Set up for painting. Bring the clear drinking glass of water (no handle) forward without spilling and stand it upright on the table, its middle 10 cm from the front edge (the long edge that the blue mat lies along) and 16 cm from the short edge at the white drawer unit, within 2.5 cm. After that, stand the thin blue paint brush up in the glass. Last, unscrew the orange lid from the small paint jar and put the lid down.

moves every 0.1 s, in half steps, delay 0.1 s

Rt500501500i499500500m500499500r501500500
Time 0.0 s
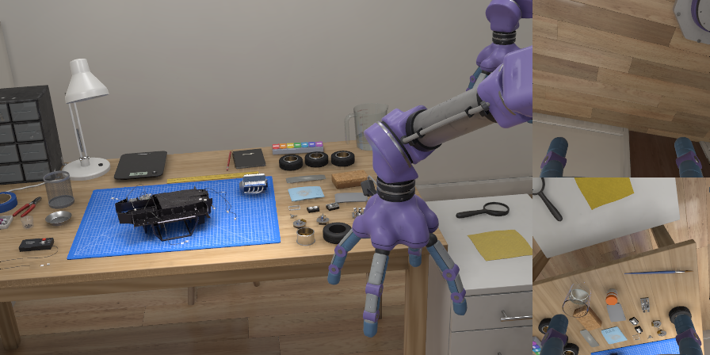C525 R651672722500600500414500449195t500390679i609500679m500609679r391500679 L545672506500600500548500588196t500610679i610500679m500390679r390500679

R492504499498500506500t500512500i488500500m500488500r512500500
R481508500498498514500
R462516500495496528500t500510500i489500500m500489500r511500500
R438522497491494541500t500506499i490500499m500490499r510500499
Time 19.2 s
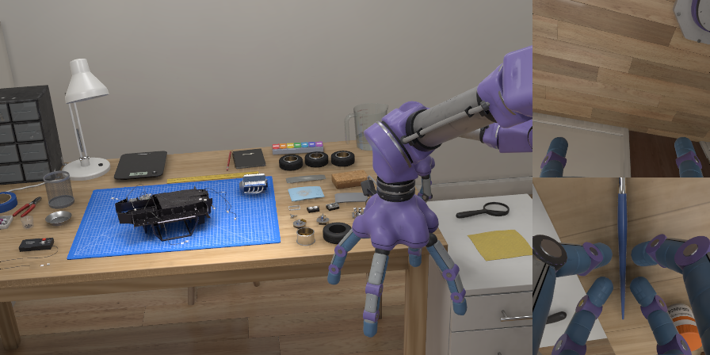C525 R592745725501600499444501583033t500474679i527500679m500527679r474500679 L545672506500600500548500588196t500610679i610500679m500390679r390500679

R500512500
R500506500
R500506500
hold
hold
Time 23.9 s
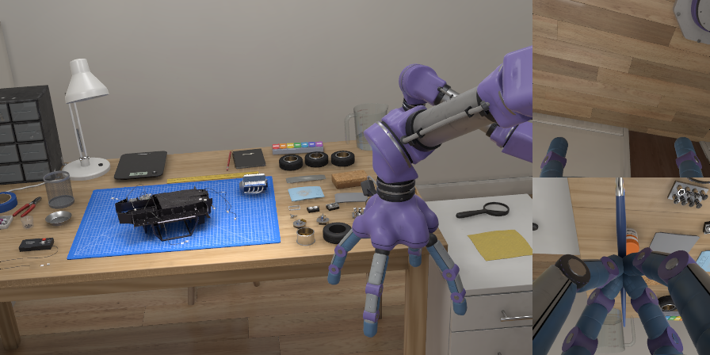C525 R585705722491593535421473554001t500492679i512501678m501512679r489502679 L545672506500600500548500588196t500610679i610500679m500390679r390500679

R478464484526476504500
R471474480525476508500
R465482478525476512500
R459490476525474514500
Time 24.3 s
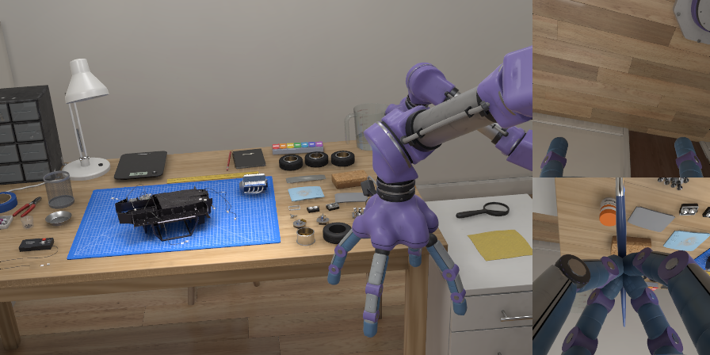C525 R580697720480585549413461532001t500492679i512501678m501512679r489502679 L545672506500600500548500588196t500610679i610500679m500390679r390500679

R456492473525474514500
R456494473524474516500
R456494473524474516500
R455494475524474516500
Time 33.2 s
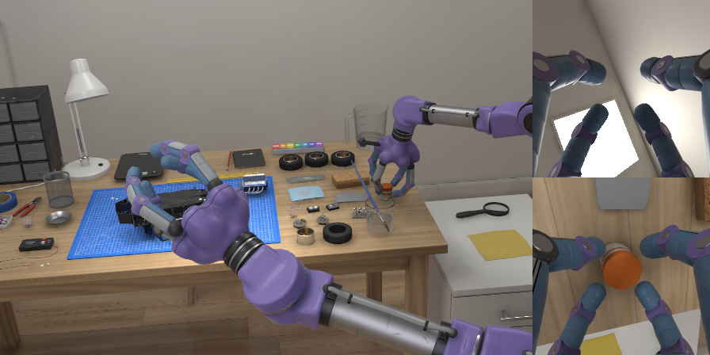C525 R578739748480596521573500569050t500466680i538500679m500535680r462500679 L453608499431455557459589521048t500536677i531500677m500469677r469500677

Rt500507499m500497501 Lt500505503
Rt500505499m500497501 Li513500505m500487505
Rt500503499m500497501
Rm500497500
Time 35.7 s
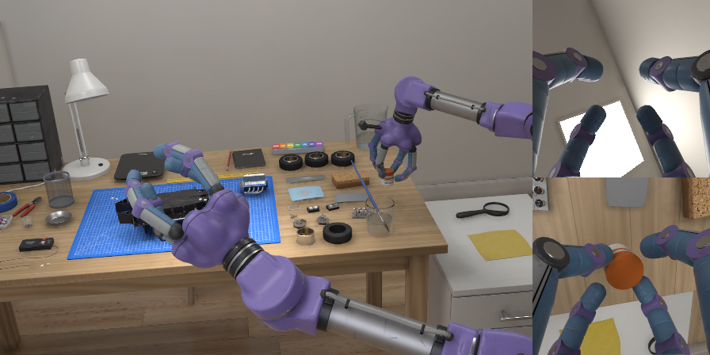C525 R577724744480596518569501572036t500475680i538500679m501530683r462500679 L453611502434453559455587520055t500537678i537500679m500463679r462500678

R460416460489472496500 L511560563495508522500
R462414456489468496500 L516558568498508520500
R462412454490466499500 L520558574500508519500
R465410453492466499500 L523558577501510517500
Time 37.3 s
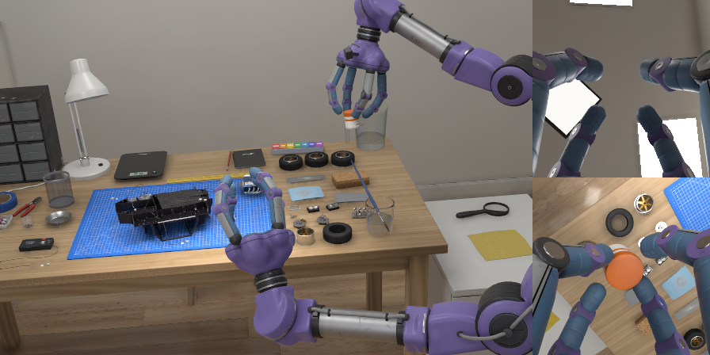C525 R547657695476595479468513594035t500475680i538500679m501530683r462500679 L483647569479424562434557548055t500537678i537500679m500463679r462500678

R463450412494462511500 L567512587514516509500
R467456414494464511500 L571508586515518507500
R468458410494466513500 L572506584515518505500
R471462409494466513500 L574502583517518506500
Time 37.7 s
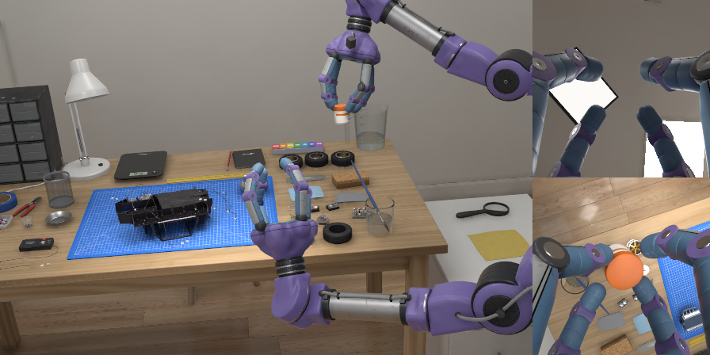C525 R539647675475592469442512581035t500475680i538500679m501530683r462500679 L498650587490417555438548562055t500537678i537500679m500463679r462500678

R473462409494466513500 L579498582519518506500
R475464408494466511500 L580494578519518506500
R478466405492468512500 L580490572520518504500
R479468403492468512500 L576490564518518502500
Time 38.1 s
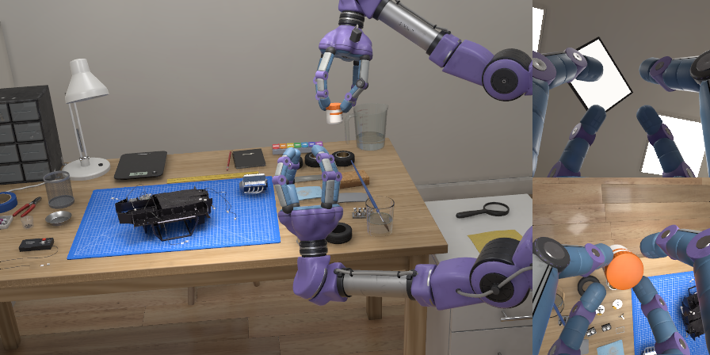C525 R534639658476589461425509566035t500475680i538500679m501530683r462500679 L514649602498410544444538574055t500537678i537500679m500463679r462500678

R483468404492468512500 L558490548514514502500
R485468403492468512500 L536492531510508503500
R487472403490470511500 L517496514
R490478408490472511500
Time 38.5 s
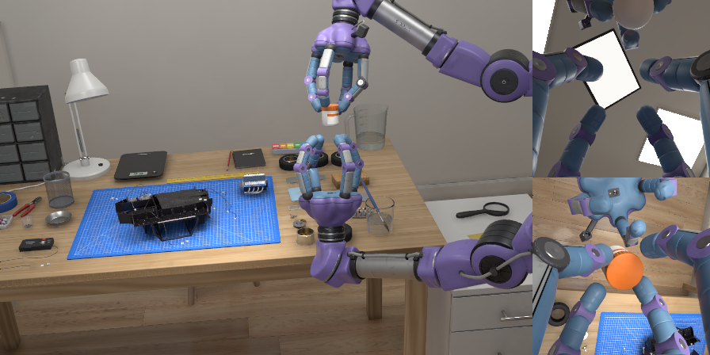C525 R530632633479584449410504543035t500475680i538500679m501530683r462500679 L527647613503406534452528583055t500537678i537500679m500463679r462500678

R494498429493478508500 L501500498
R497518451496486505500
R499530470
R499532483 L500500500
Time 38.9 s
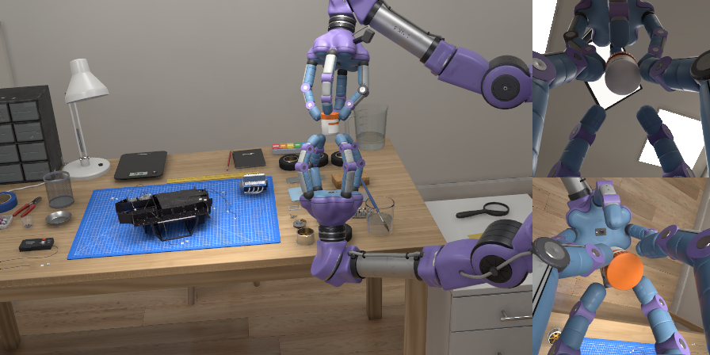C525 R529632619482581444405500530035t500475680i538500679m501530683r462500679 L527647613503406534452528583055t500537678i537500679m500463679r462500678

R499526491
R498518493
hold
R500502500
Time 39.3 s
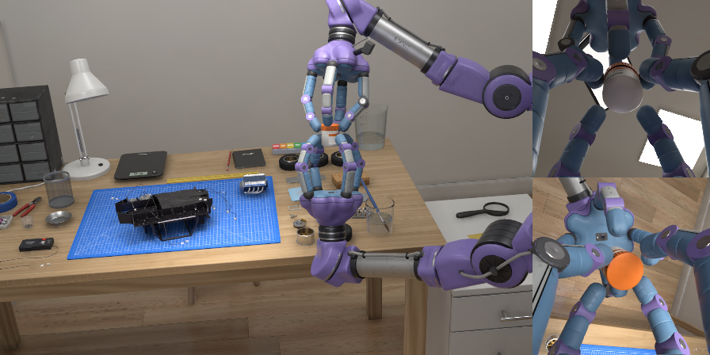C525 R529637617482580443405500530035t500475680i538500679m501530683r462500679 L527647613503406534452528583055t500537678i537500679m500463679r462500678

hold
hold
hold
hold
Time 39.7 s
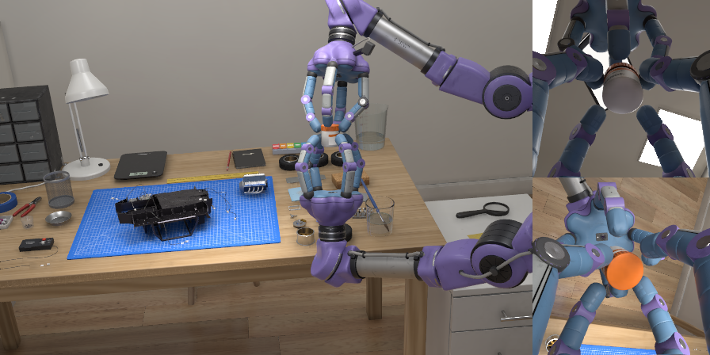C525 R529637617482580443405500530035t500475680i538500679m501530683r462500679 L527647613503406534452528583055t500537678i537500679m500463679r462500678

Lt500496500i495500500m500505500r504500500
hold
Lt500496500r504500500
Lt500496500i495500500m500505500r504500500
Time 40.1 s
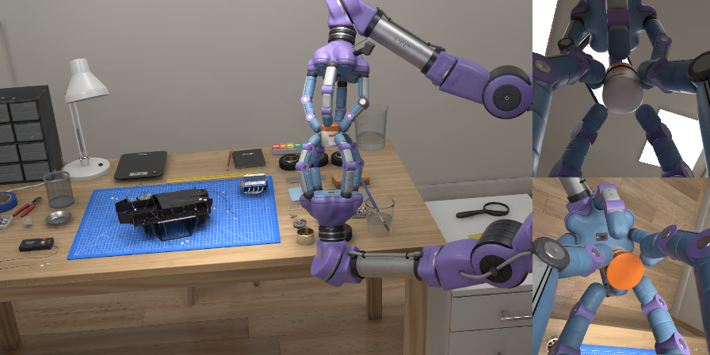C525 R529637617482580443405500530035t500475680i538500679m501530683r462500679 L527647613503406534452528583049t500535678i534500679m500466679r465500679

Lt500496500i495500500m500505500r504500500
Lt500496500i495500500m500505500r504500500
Lt500496500i495500500m500505500r504500500
Lt500496500i495500500m500505500r504500500
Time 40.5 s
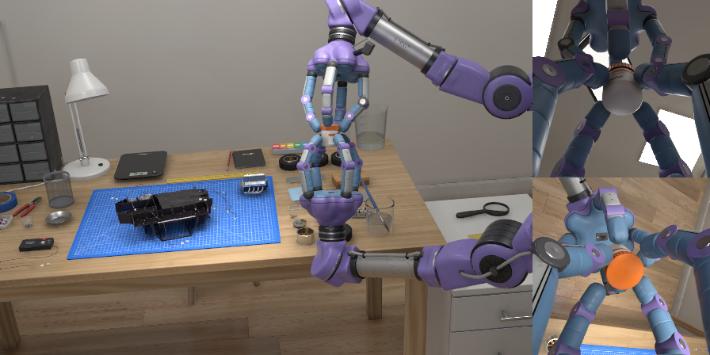C525 R529637617482580443405500530035t500475680i538500679m501530683r462500679 L527647613503406534452528583039t500530679i528500679m500472679r470500679

Lt500496500i495500500m500505500r504500500
Lt500501500i494500500m500505500r505500500
Lt500501500i500500499m500500499r505500500
Lt500496498i494500497m500506497r505500498
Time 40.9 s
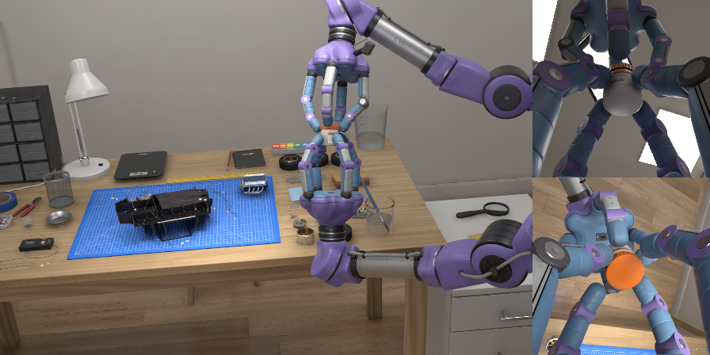C525 R529637617482580443405500530035t500475680i538500679m501530683r462500679 L527647613503406534452528583034t500528679i525500680m500475680r473500679

Lt500486494i481500490m500518490r516500491
Lt500483492i475500487m500524487r522500487
hold
hold
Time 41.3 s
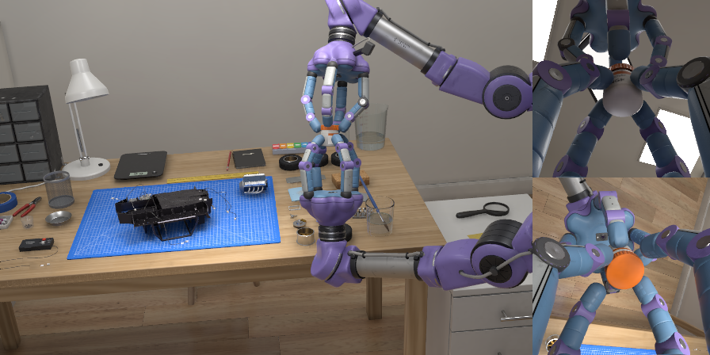C525 R529637617482580443405500530035t500475680i538500679m501530683r462500679 L527647613503406534452528583030t500526678i524500679m500476678r475500678

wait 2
Rt500500499m500498499
Rt500500499m500499500
Rt500498500i502500500m500502500r498500500
Rt500496501i505500500m500504500r495500500
Rt500487500i509500500m500512498r491500500
Rt500489500i505500500m499510497r495500500
Rt500493499i499500500m499505497r501500500 Li477498487r520500489
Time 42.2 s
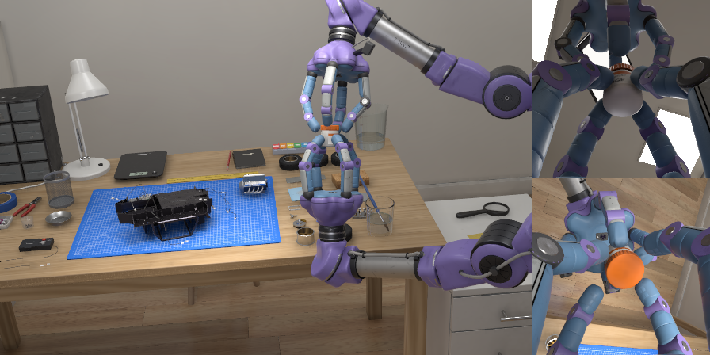C525 R529637617482580443405500530045t500470680i542500679m501534683r458500679 L527647613503406534452528583030t500526678i524501679m500476678r475500678

Ri493500500m499500498r506500500
R500500500501502498500i492500500m500497499r507500500
R500500500500508494500m500498499
R499500497499518489500m500498499
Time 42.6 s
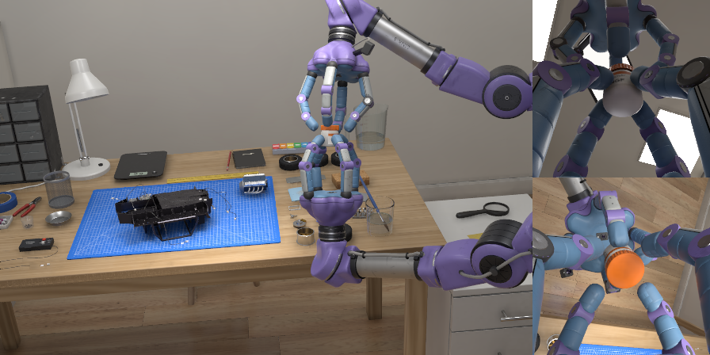C525 R529637617482581443405501531056t500463679i539500679m500539680r460500679 L527647613503406534452528583030t500526678i524500679m499476678r475500678

R499500497502532482500
R499500497502540475500
R499500497503544472500
R499500497503546472500
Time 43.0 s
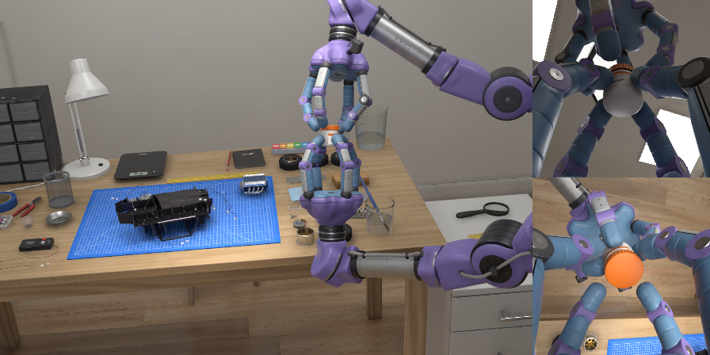C525 R528637617481583448414512550054t500463679i537500679m500537679r463500679 L527647613503406534452528583030t500526678i524500679m499476678r475500678

R497500497503546472500
R497500497501546471500
R498500499503546472500
R499500497502546473500
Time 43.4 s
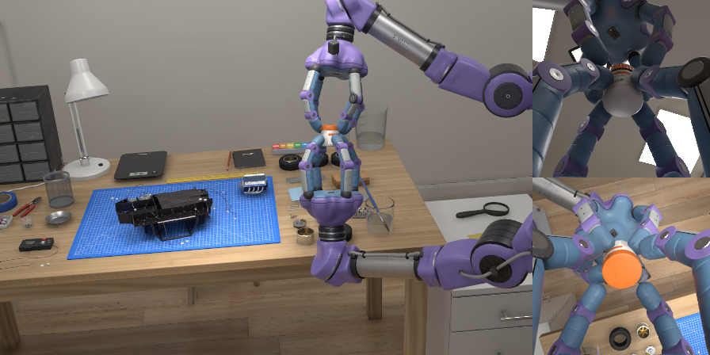C525 R528638617484588456445529578054t500463679i537500679m500537679r463500679 L527647613503406534452528583030t500526678i524500679m499476678r475500678

R497500497502546473500
R499500497503546472500
R499502497503546472500
R499500497502544473500
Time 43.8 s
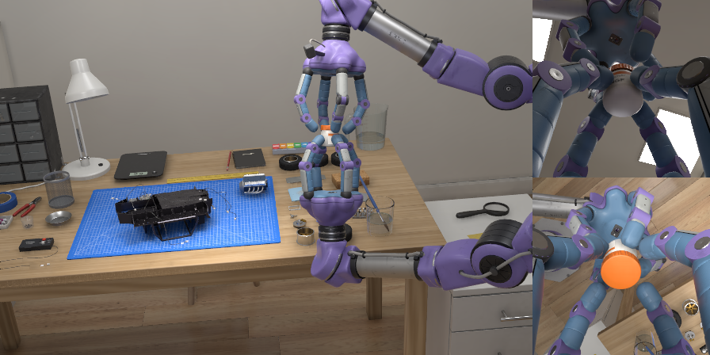C525 R528638617488592462477535591054t500463679i537500679m500537679r463500679 L527647613503406534452528583030t500526678i524500679m499476678r475500678

R498502499502544473500
R498500499501538477500
R498500499501526484500
R498500499501516490500
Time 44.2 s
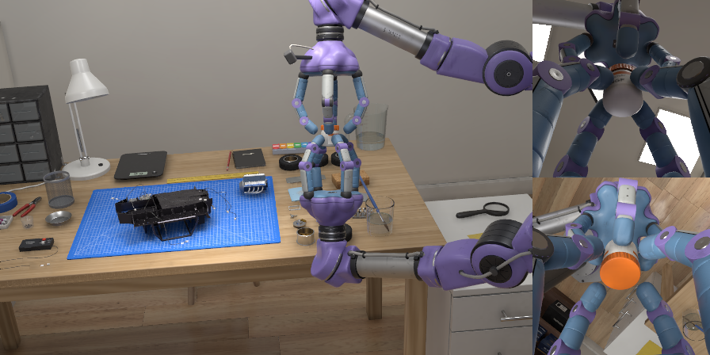C525 R528638616496594466517535592054t500463679i537500679m500537679r463500679 L527647613503406534452528583030t500526678i524500679m499476678r475500678

hold
Lt500484492m501522488r519501490
hold
hold
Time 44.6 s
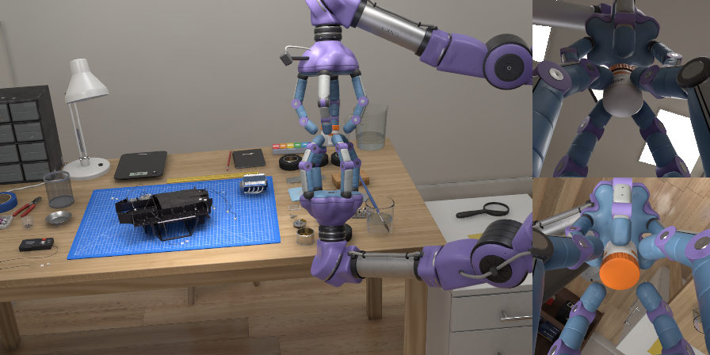C525 R528638616497594466522534592054t500463679i537500679m500537679r463500679 L527647613503406534452528583030t500526678i524500679m499476678r475500678

R501498498506500502500t500505500i494500500m500494500r505500500
R499496496512500502500
Rt500505500i494500500m500494500r505500500
Rt500505500i494500500m500494500r506500500
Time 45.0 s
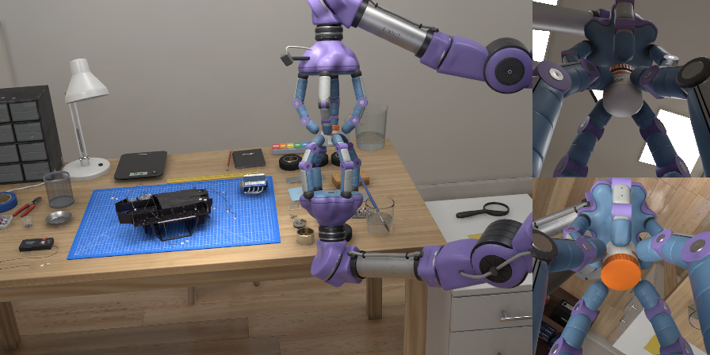C525 R527638616496596471522529593046t500467679i532500679m500532679r467500679 L527647613503406534452528583030t500526678i524500679m499476678r475500678

Rt500505500i494500500m500494500r505500500
Rt500505500i494500500m500494500r506500500
Rt500506500i493500500m500494500r506500500
Rt500500499i499500499m500499499r506500499
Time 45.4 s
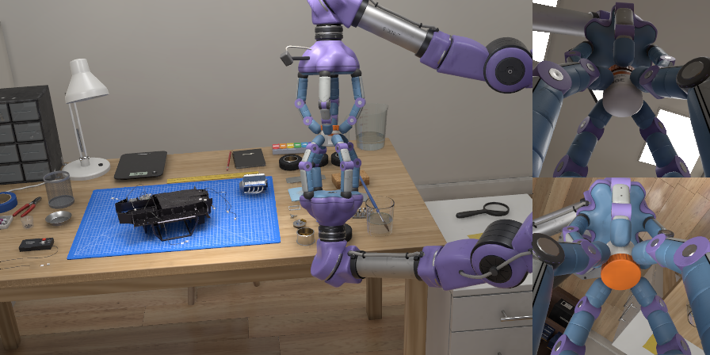C525 R527638616496596471522529593036t500472680i527500680m500528680r472500679 L527647613503406534452528583030t500526678i524500679m499476678r475500678

Rt500509495i486500493m500486493r512500494
Rt500517490i475500485m500475485r523500486
Rt500518491i473500485m500474486r524500486
Rt500516492i475499486m499477487r522500488
Rm499477488r521500489
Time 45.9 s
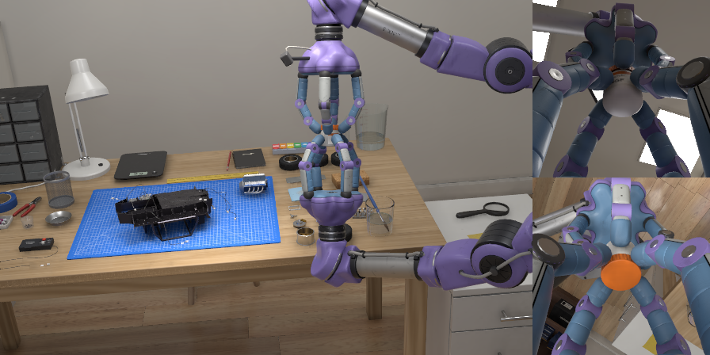C525 R527638616496596471522529593033t500473678i526501679m501526679r474500678 L527647613503406534452528583030t500526678i524500679m499476678r475500678

hold
R500500500501488503500
R500500500502472507500
R500500500502456513500
R500500500503444518500i476498487m501477488r522502488 Lt499482490i473497484m501526485r521501488
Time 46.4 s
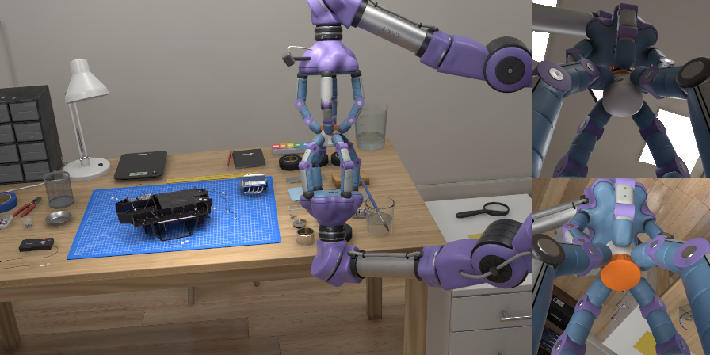C525 R527638616497596471512529595033t500473678i526501679m499526679r474499679 L527647613503406534452528583030t500526678i524500679m500476678r475499678

R500500500503438518500t500518491i474496485m503475486r525504485 Lt499480489i470496482m500529483r524502487
R500500500503438518500t500520490i472494484m505472484r529506483 Lt499479488i467494479m498531481r526504485
R501498503502438520500t500521488i470493481m507469481r532507480 Li467492479m495531481r526507485
R501500503502436520500i470491481m508469481r532509480 Li467490479m492531481r524510486
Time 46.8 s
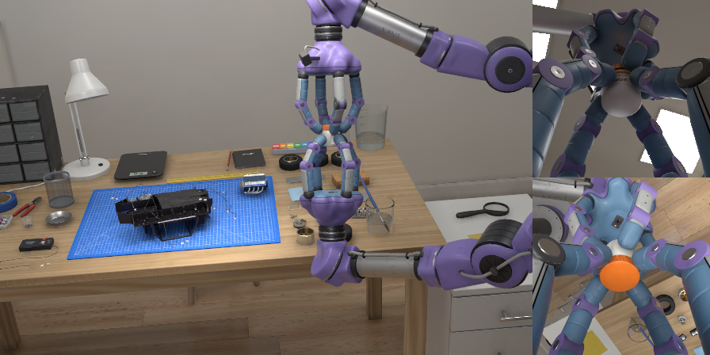C525 R527638616496596472467526591032t500474678i524504678m495525678r473496679 L527647613503406534451528582028t500525678i525505679m505477678r477495677

R499500502502436520500t500521488i471490482m510469482r532511481 Li467487479m490530481r523512486
R499498502503436518500i471488482r532513480 L498500499501504498500i466485478m488530481r523514486
R501498503503446516500i471487482m512470481r532514480 L500500500i466484478m487530481r523515486
R501500503503462511500
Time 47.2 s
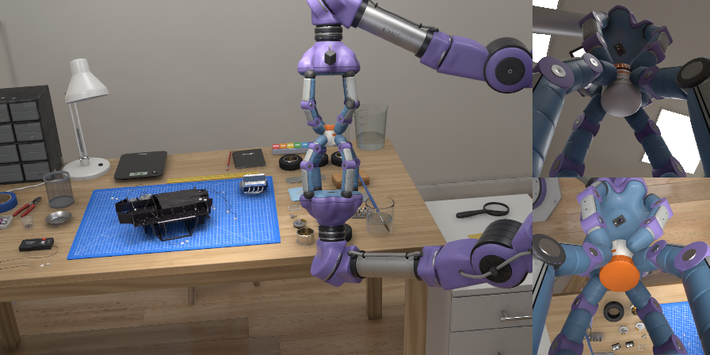C525 R527638616496596471428517567031t500474678i524504678m496525678r473496679 L527647613503406534450528582028t500525678i525505679m506477678r477494677

R502502501500480506500i467494480m501469481r529505482 Li470490480m497530481r527509485
Ri466498480m495470482r526501484 Li472493481m503530481r529505484
Ri466503480m490470483r525496484 Li474495483m506530482r530503484
Ri466505480m488471483r525495484
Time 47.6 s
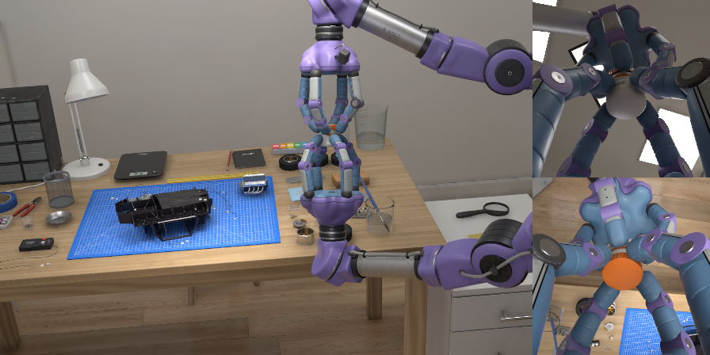C525 R527638616495595471416512553031t500474678i527494679m510524677r477507677 L528647613503406533452528583028t500525678i520498677m494477678r472502679

R502502501503496499500t500520489i468505482m488472485r524494486 Lt499480488i476495484m506528483r528502485
R502500501503480503500t500518491i471505485m489475487r521495488 Lt499482490i479495487m506525485r525502488
R502500501503460509500t500516491i474504486m491477488r520495488 Lt499484491i481495488m506523487r522502489
R501502503503436518500t500515493i476503488m493478489r521496489 Lt499485492i482496489m506522488r521503490
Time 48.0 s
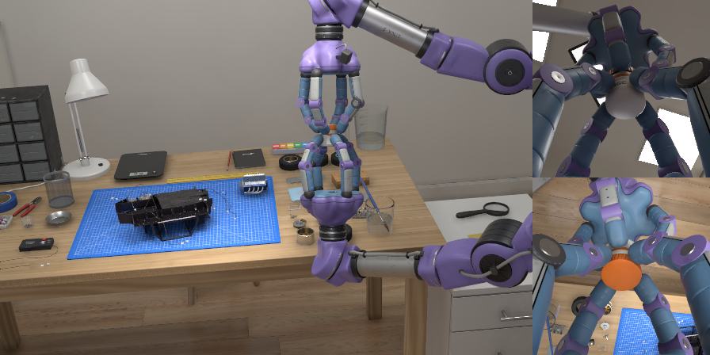C525 R527638616495596471412510547032t500474679i526498679m504525678r475503679 L528647614503406533452528583029t500525678i520498678m495476678r472501679

R501502503503420522500t500514493i479501489m496480490r520498489 Lt499487493i484496491m506521489r519503491
R501500503505412525500i480498490m499481490r520502489 Lt499487493i484495491m505520490r518503492
R501500503507410525500t500513493i481496491m501482491 Lt499487493r517504492
R503500503504410527500t500513494i483496492m501483492r519503490 Lt499488494i484494491m503519490
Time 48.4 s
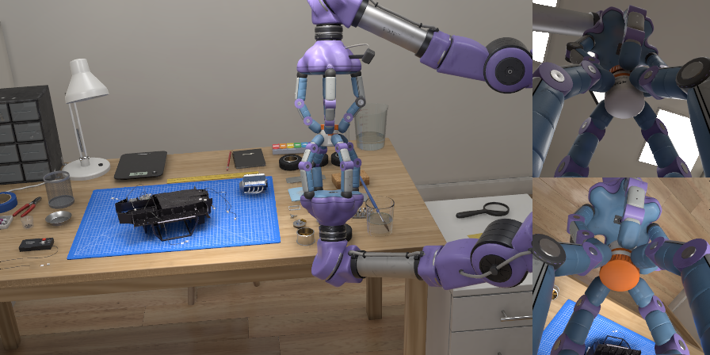C525 R527638616496595471400496503033t500473679i525502678m498525679r473498679 L528647614503406534452528583029t500525678i522499678m497476678r472500679

R503500503504410527500m501483492r519503490 Lt499488494
R501500503505412525500i482497491 Lt498488494r517504492
R501500503507412525500 Lt498488494i485494491
R501500503506410527500 Lt498488494
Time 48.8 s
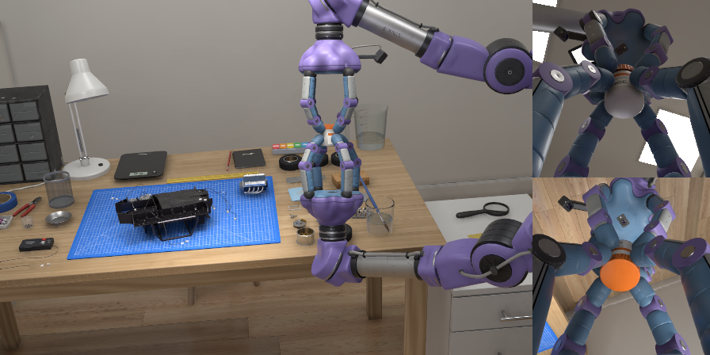C525 R527637616496595471429476434033t500473679i525500679m500525679r473500679 L528647614503406534452528583030t500525678i522499678m497476679r472500679

R501500503504410527500 L499500497t498488493
R501500503505410525500 Lt498488494i485494492m504519490
R501500503507410525500 Lt498488494
R501498503506412527500 Lt498488494
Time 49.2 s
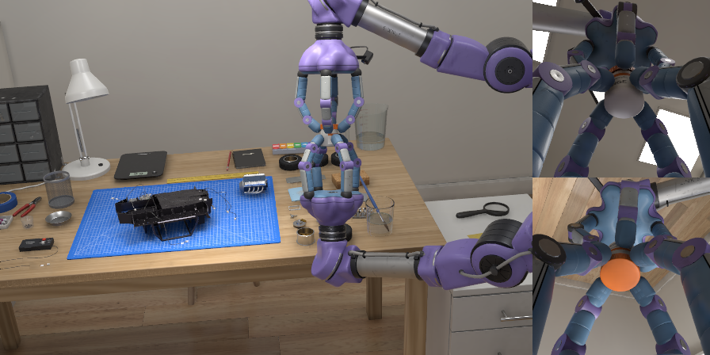C525 R527637616496595470491470405033t500473679i525500679m500525679r473500679 L527647613503406534452528583030t500525678i522499678m498476679r473500679

R501498503504412527500 Lt498488494
R501500504504410527500 Lt498488494
R499500504506410527500 Lt498488494
R499498502506412527500 Lt498488494r517503493
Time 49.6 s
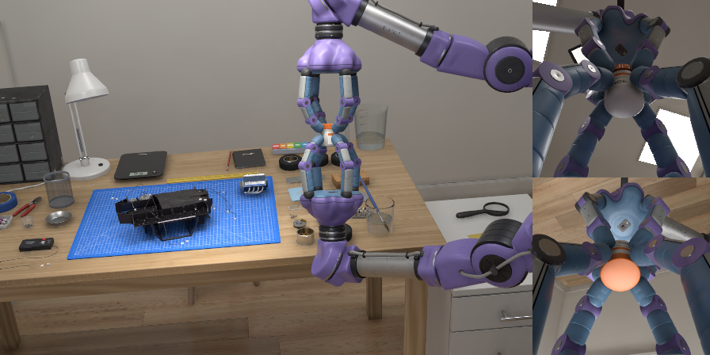C525 R527637616496595470557478421033t500473679i526500679m500525679r473500678 L527647613503406533452528583030t500525678i522500678m498476679r473500679

R501498503505412525500 Lt498488494r516503493
R501498503504410527500 Lt498488494
R499498502504410527500 Lt498488494r517504492
R499498502506412527500t500513493i481498490m498483492 Lt498488494
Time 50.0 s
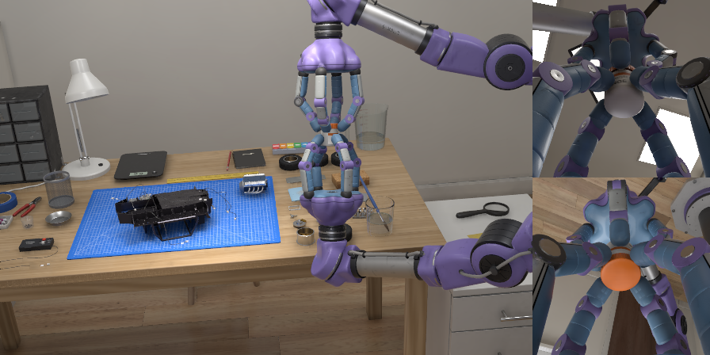C525 R527637616496596471597496474033t500473679i526500680m501526679r474500678 L527647613503406533452528583030t500525678i523500678m498476679r473500679

R499498502504412527500 Lt498490495i488494493m503516491r513504494
R500500500504408527500 Lt499492496i490494495m503514493r510504496
R501500503504410527500 Lt499492496r511504495
R500500500503424524500 Lt499492496r513503494
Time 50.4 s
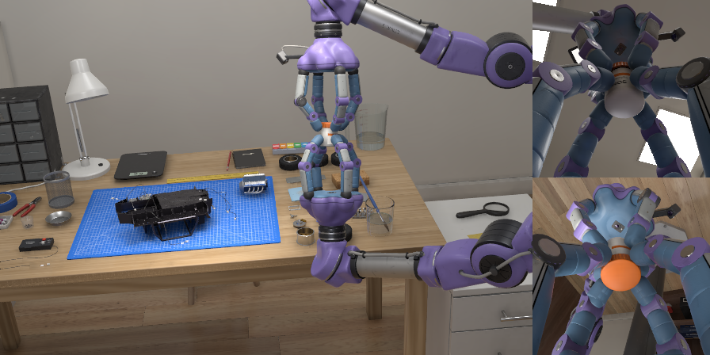C525 R527637616497596471590515540033t500473679i526500679m501526679r474501678 L527647613503406534452528583030t500525678i522500678m498476679r472500679

R500500500501442517500 Lt499492496i491494495
R500500500501468509500i481499490m496483491r517499491 Lt499492496
Lt499492496m504515493
Rt500511495i483499492m496485493r515499493 Lt499492496
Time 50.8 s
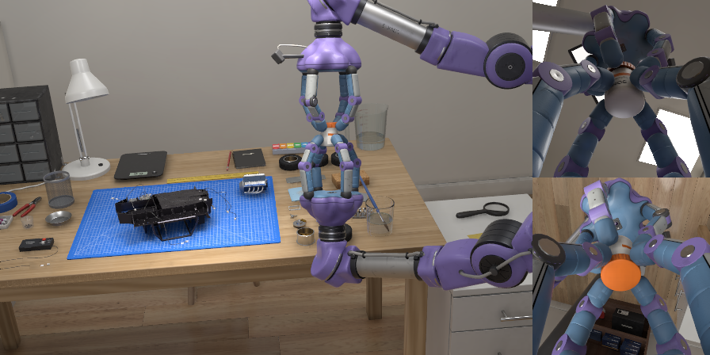C525 R527636616496596472562524575033t500473679i526500679m501526679r474501678 L527647613503406534452528583030t500526678i522500678m498476679r472500679

R500500500500500500500t500509496i487498494m498488495r513501494 Lt499492497
Lt499492497
Lt499492497
R501496503498502499500 Lt499492496
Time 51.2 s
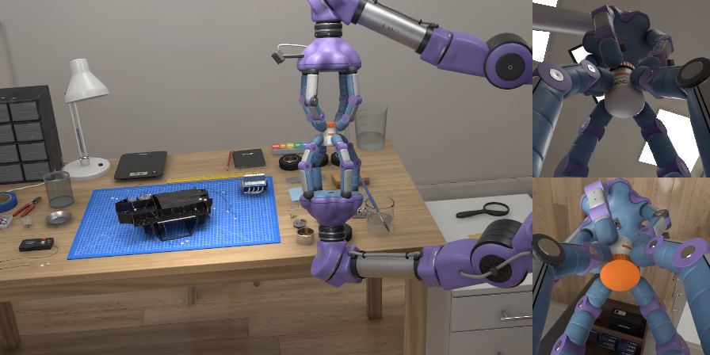C525 R527636616496596472561524575034t500473679i525500679m500526679r473500679 L527647613503406534452528583030t500526679i523500678m498476679r472500679

R500488506496506499500 Lt499492496
R501482517493514496500 Lt499492496i491495496
R503480530491522495500 Lt499492496
R503492556492532493500 Lt499492496
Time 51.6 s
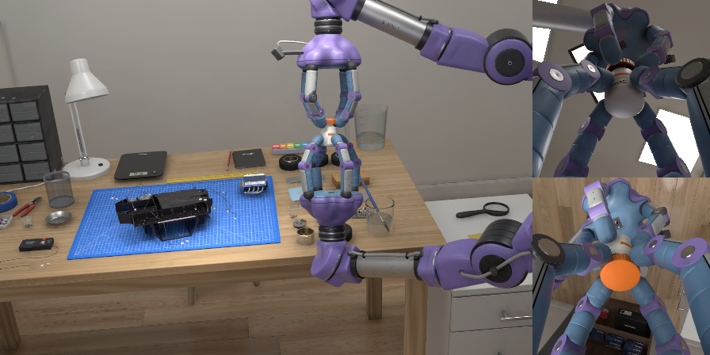C525 R527634618496595469565525571034t500473679i525500679m500526679r473500679 L527647613503406534452528583030t500525679i523500678m498476679r472500679

R504508579496542492500 Lt499492496
R508520593497550491500t500510495i486498493m499487494r514501493 Lt499492496
R510526598499554491500t500511495i484498492m499485493r516501492 Lt499492496
R516528602499556491500t500512494i482498491m498483492r518500491 Lt499492496
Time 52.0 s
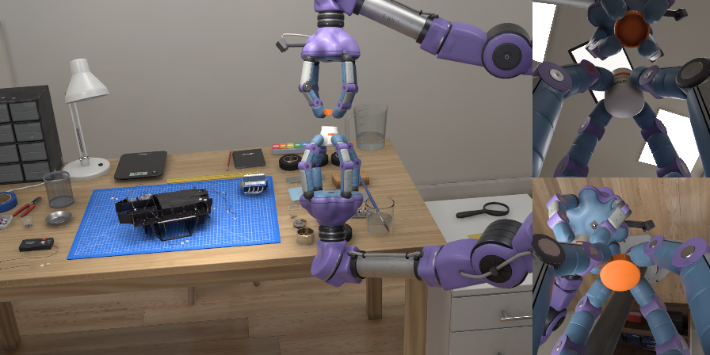C525 R528635633492594467585524547034t500473679i525500679m500526679r473500679 L527647613503406534452528583030t500525679i523500678m498476679r472500679

R520532601499556491500t500513493i481499490m498482491 Lt499492496m504515492
R522536600499558489500 Lt499492496
R527538599499558489500t500513494r519501491 Lt499492496
R532540596499558489500 Lt499492496
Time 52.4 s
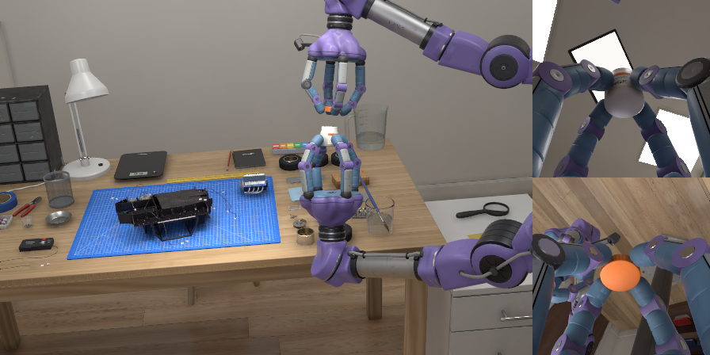C525 R532642655486594470598517507033t500474678i525501679m500526679r473500679 L527647613503406534452528583030t500526679i523500678m498476679r472500679

R535542593499560489500 Lt499492496
R538544590500560487500 Lt499492496
R542548585500560487500 Lt499492496
R546552580499560489500i482497491m499482491r519501490 Lt499492496
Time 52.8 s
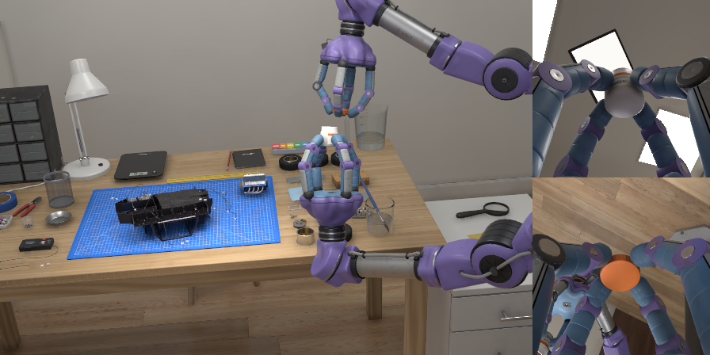C525 R538649673482595476594510468033t500474679i525501679m500526679r473500679 L527647613503406534452528583030t500526678i523500678m498476678r472500679

R548554574499562489500 Lt499492496
R549558568500562487500 Lt499492496
R550562560500562487500 Lt499492496
R553566551500562487500 Lt499492496
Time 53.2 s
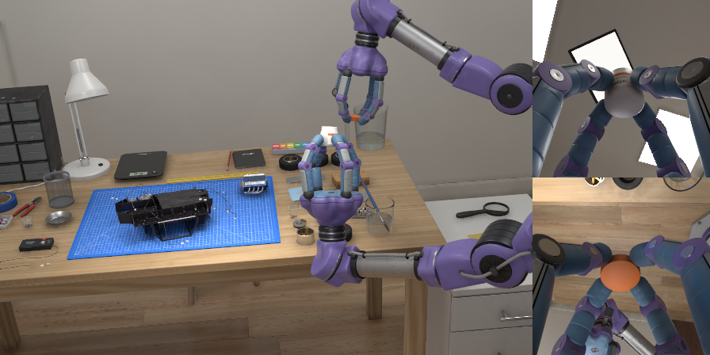C525 R549662693481597485566501425033t500473679i525500679m500526679r473500679 L527647613503406534452528583030t500526678i523500678m498476678r472500679

R554568543499562489500 Lt499492496
R553572532499562489500 Lt499492496r513502494
R553578524499562489500 Lt499492496i491495496
R553582511500562487500 Lt499492496
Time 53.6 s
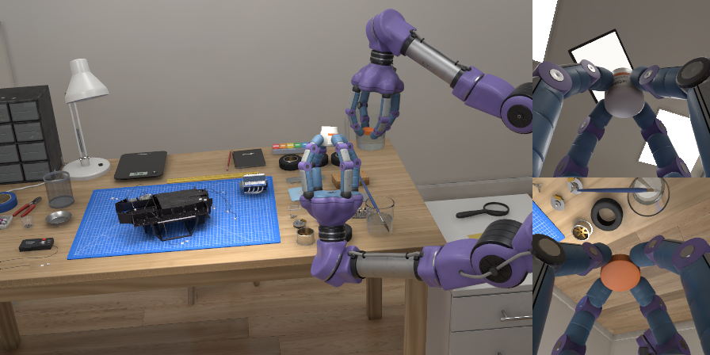C525 R561677702483598492525497403033t500473679i525500679m500526679r473500679 L527647613503406534452528583030t500526678i523500678m498476678r472500679

R554586503497562489500 Lt499492496
R555588493497562489500 Lt499492496r513503494
R556588484499560489500 Lt499492496
R555586474499558491500 Lt499492496
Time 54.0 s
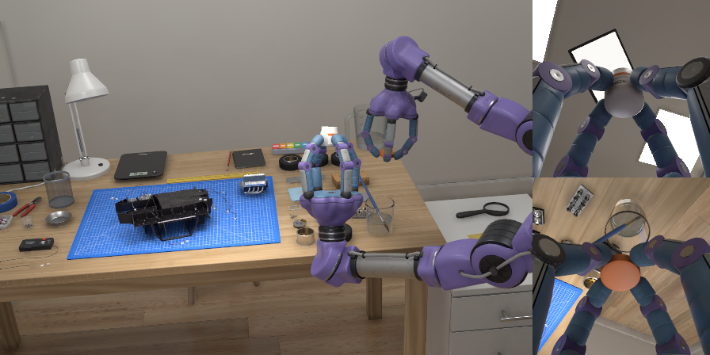C525 R573696704489599497478495403033t500473679i525500679m500526679r473500679 L527647613503406534452528583030t500526678i523500679m499476679r473499679

R553586467499556491500 Lt499492496
R554584463499552491500i482499491m498482491 Lt499492496
R553580458496550492500 Lt499492496
R551576458498548493500 Lt499492496
